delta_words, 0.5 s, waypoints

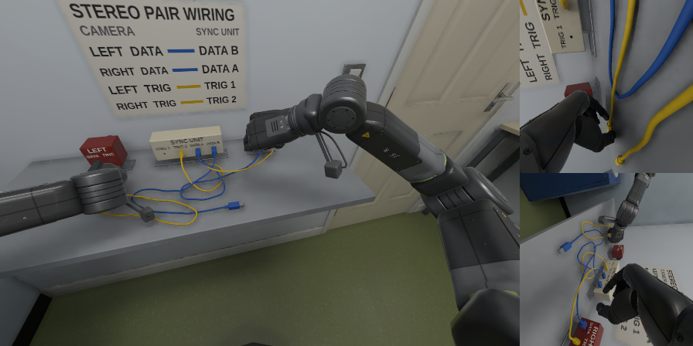R 4 261 398, -17 71 68, -97 0 -25, 10, tips 15 29 124, 15 65 125, 6 44 74, -10 40 66, -22 39 60. L -425 383 346, -80 60 3, -3 0 -100, 11, tips 14 -28 124, 15 -65 125, 6 -43 74, -10 -40 66, -21 -39 60. Base. Camera 394, 2 66 75, 100 -3 0

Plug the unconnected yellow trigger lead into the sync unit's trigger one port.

R right 0 close 1t500500500i500500500m500500500r500500500l500500500 L down 2 near 1 tipaway 0 close 11t502483495i502516495m500500496r500500496l501499496 B500500500
